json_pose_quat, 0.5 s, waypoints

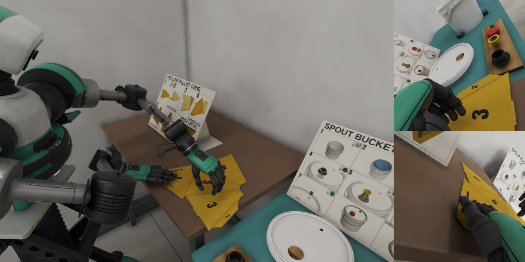R 304 176 782, 26 4 -97, 95 15 26, 30, tips 56 104 74, 27 143 97, 4 154 101, -18 145 97, -40 122 85. L 521 54 863, 12 -9 -99, -80 58 -15, 34, tips 16 -20 125, 21 -69 125, 4 -70 125, -12 -70 122, -28 -72 109. Base. Camera 483 -536 1392, 1 89 -46, 100 -4 -4
{"right": {"position": [0.304, 0.176, 0.782], "rotation": [0.085, 0.645, 0.753, 0.101], "gripper": 0.030, "thumb": [0.056, 0.104, 0.074], "index": [0.027, 0.143, 0.097], "middle": [0.004, 0.154, 0.101], "ring": [-0.018, 0.145, 0.097], "little": [-0.040, 0.122, 0.085]}, "left": {"position": [0.521, 0.054, 0.863], "rotation": [0.035, -0.451, 0.889, -0.065], "gripper": 0.034, "thumb": [0.016, -0.020, 0.125], "index": [0.021, -0.069, 0.125], "middle": [0.004, -0.070, 0.125], "ring": [-0.012, -0.070, 0.122], "little": [-0.028, -0.072, 0.109]}, "base": [0.000, 0.000, 0.000]}

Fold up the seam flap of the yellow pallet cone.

{"right": {"position": [0.305, 0.174, 0.772], "rotation": [0.066, 0.645, 0.757, 0.081], "gripper": 0.015, "index": [0.027, 0.140, 0.100], "middle": [0.005, 0.140, 0.114], "ring": [-0.018, 0.143, 0.099]}, "left": {"position": [0.552, -0.020, 0.860], "rotation": [-0.035, -0.400, 0.912, 0.086], "gripper": 0.030, "thumb": [0.015, -0.024, 0.125]}}
